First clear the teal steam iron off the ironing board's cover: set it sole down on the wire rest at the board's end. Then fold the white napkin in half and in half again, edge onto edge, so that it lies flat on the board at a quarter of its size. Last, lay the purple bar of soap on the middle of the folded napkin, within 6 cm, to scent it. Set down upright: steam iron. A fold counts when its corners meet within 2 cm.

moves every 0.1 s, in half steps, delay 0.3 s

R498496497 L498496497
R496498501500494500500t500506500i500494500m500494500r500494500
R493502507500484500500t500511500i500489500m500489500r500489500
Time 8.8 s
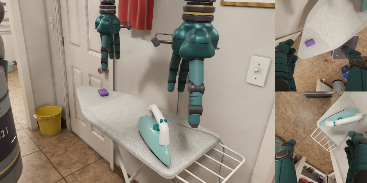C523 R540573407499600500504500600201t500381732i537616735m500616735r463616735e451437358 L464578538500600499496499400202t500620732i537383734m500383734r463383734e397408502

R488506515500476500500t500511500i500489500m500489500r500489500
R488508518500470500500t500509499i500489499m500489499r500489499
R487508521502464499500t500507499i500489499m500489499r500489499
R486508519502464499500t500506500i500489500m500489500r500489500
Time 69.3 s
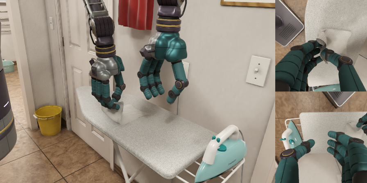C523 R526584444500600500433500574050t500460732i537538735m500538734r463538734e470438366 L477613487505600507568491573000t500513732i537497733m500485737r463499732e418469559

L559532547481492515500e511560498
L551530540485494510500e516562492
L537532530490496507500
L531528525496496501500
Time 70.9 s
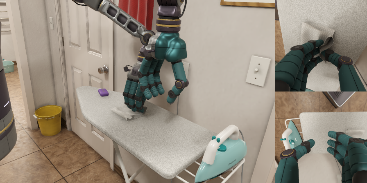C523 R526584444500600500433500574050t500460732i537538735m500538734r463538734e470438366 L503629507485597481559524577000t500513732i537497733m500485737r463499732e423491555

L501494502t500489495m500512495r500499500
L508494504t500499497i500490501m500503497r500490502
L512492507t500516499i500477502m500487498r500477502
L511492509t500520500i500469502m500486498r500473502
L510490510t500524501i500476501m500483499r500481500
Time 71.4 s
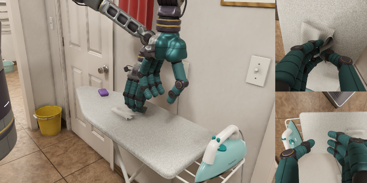C523 R526584444500600500433500574050t500460732i537538735m500538734r463538734e470437366 L504629508485597481559524577000t500513732i537497733m500485737r463498732e424491555

L510490510t500518501i500485500m500485500r500483501
L511486509i500493500m500490500
L511482509502500499500t500505500
L507468507507500493500r500497500
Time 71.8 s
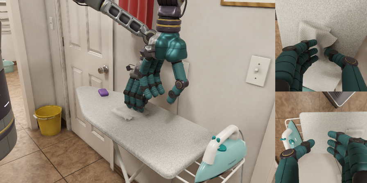C523 R526584444500600500433500574050t500460732i537538735m500538734r463538734e470437366 L507628510485597481559524577035t500533732i537467735m500470734r463472734e425491554

L501454502514500488500e488460511
L488432489519500485500
L476416475520500484500
L472422473519500485500
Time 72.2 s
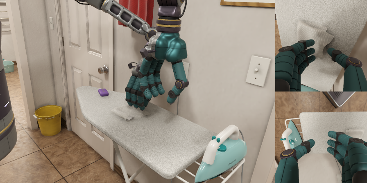C523 R526585444500600500433500574050t500460732i537538735m500538734r463538734e470437366 L509624512488598484560520578050t500540732i537463735m500462734r463463735e424485556

L478442479513500491500
L488470489e499484498
L496490498499502503500e502508499
Le504518499
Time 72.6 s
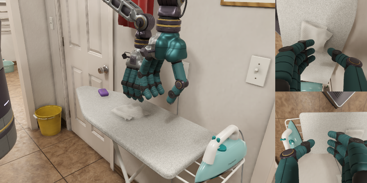C523 R526584444500600500433500574050t500460732i537538735m500538734r463538734e470437366 L506610509500600498560502580050t500540732i537462735m500462734r463463735e420469558

hold
hold
L502518503505504497500
L506538513509510492500
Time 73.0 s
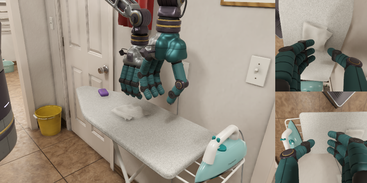C523 R526584444500600500433500574050t500460732i537538735m500538734r463538734e470438366 L505607508501600501561499579050t500540732i537462735m500462734r463463735e419466558

L509560520514516488500
L511568524514518485500e511542495
L508558519513516487500e507542500
L502542513510512490500e506534498
